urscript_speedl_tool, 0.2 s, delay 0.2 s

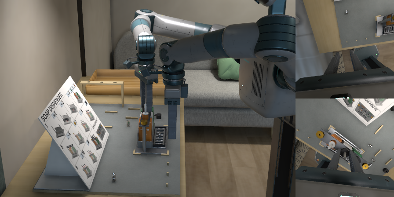R -10 661 1593, 0 100 0, -41 0 91, 32. L 74 593 1221, 0 100 0, 8 0 100, 40. Base. Camera 1661, 0 37 93, 100 1 0

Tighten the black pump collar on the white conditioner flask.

speedl(in_tool([0.000, 0.000, 0.000, 0.00, -0.01, 2.09]), a=5) # right
rq_move(255) # right
speedl(in_tool([0.000, 0.000, 0.000, 0.00, 0.00, 0.00]), a=5) # left
rq_move(175) # left
set_base([0.000, 0.000, 0.00])
